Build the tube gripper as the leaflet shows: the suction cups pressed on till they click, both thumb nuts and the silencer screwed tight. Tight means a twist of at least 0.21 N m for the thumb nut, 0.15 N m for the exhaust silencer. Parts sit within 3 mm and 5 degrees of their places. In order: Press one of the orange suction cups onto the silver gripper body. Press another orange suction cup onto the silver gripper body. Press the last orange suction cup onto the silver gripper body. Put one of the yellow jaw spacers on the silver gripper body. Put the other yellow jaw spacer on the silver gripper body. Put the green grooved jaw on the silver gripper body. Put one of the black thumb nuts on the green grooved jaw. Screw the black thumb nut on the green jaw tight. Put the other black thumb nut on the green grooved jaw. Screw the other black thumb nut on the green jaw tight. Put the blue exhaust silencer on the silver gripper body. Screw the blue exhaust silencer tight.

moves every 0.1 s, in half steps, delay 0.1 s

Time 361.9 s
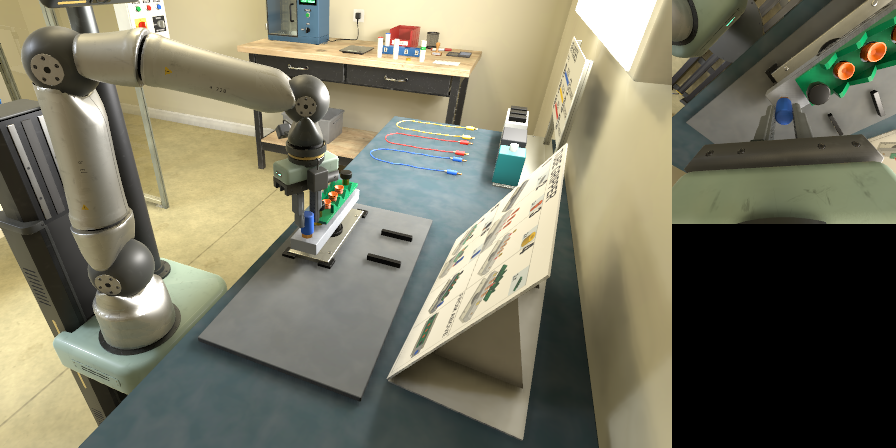C532 R491606418500600500585500552023e402534413

R501500498498606499500
R501500498498606499500
R501500498500608500500
R501500498500608500500
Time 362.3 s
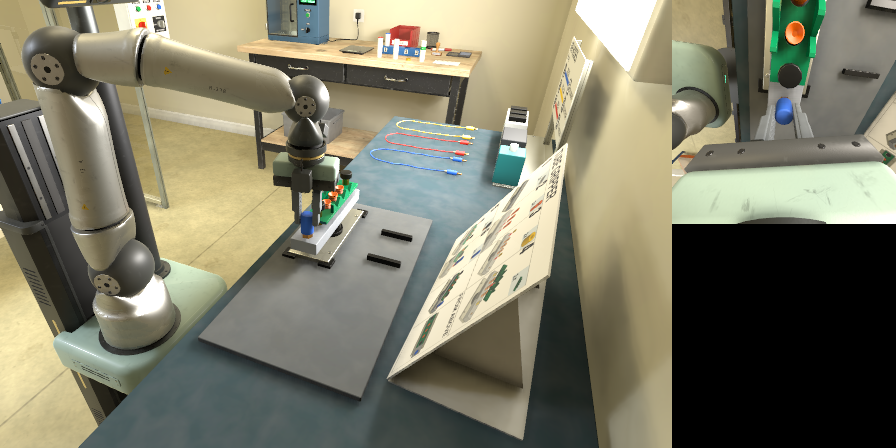C532 R491606418500600500598500482023e402534413

R500500500498608499500
R500500500500608500500
R500500500500600500500
R500500500500560500500
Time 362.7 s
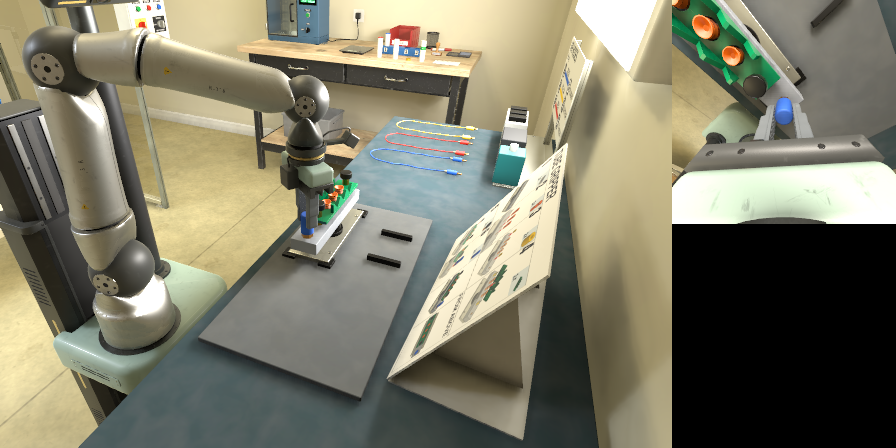C532 R491606418500600500545500410023e401534413

R500500500500520500500
hold
hold
R500500500500500500511
hold
